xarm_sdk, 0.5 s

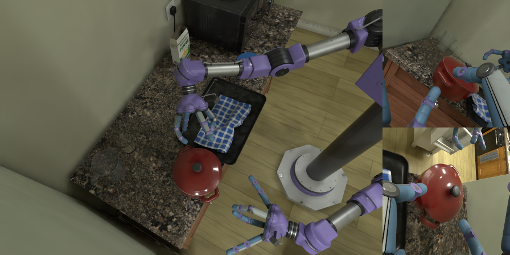R 825 -325 1107, 30 72 -63, 95 -17 25, 94, tips 0 -63 179, 146 0 157, 0 51 179, -146 0 158. L 845 -4 1052, 61 -78 -12, -1 -17 99, 42, tips 0 31 179, 146 0 157, 0 -30 179, -146 0 158. Camera 1019 75 2029, -19 -43 -88, -86 51 -6
right.set_servo_cartesian([825.2, -325.1, 1107.1, 158.3, -47.7, 96.0])
right.set_gripper_position(410)
right.move_thumb(0.0, -62.9, 178.8)
right.move_index(146.3, 0.0, 157.3)
right.move_middle(0.0, 50.9, 179.0)
right.move_ring(-145.7, -0.1, 157.7)
left.set_servo_cartesian([845.3, -4.4, 1052.4, 97.2, -6.5, 37.2])
left.set_gripper_position(182)
left.move_thumb(0.0, 30.9, 178.8)
left.move_index(146.2, 0.0, 157.4)
left.move_middle(0.0, -30.5, 179.0)
left.move_ring(-145.9, 0.0, 157.6)

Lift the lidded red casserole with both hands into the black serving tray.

right.set_servo_cartesian([825.5, -341.9, 1099.8, 199.1, -58.2, 43.1])
right.set_gripper_position(250)
right.move_thumb(0.0, -39.8, 178.9)
right.move_index(145.8, 0.0, 157.3)
right.move_middle(0.0, 34.9, 179.1)
right.move_ring(-146.4, -0.1, 157.9)
left.set_servo_cartesian([856.4, -24.0, 1056.6, 97.6, -6.4, 36.0])
left.set_gripper_position(181)
left.move_thumb(0.0, 31.1, 179.0)
left.move_index(145.6, 0.0, 157.3)
left.move_middle(0.0, -30.4, 179.2)
left.move_ring(-145.6, 0.0, 156.9)
